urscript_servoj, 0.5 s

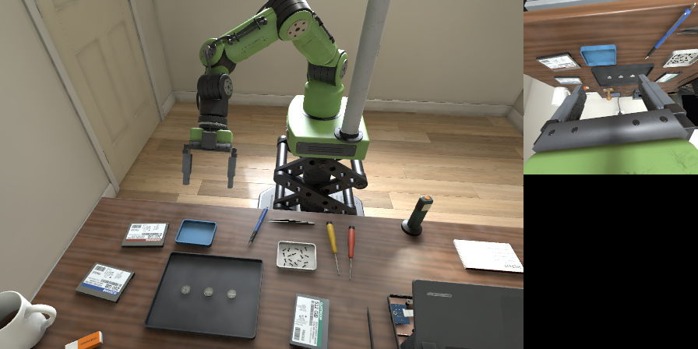R joints -65 46 -42 93 -57 3 -26, 315 468 125, 1 66 -75, -99 -7 -8, 94. Torso joints 100. Camera 133 971 623, 8 -73 -68, -99 -10 -1
servoj([-1.1328, 0.8072, -0.7247, 1.6185, -0.9912, 0.0591, -0.4605])
rq_move(0)
set_torso([0.100])

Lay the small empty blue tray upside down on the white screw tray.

servoj([-1.0263, 1.0046, -0.6113, 1.3593, -0.9614, -0.0209, -0.2763])
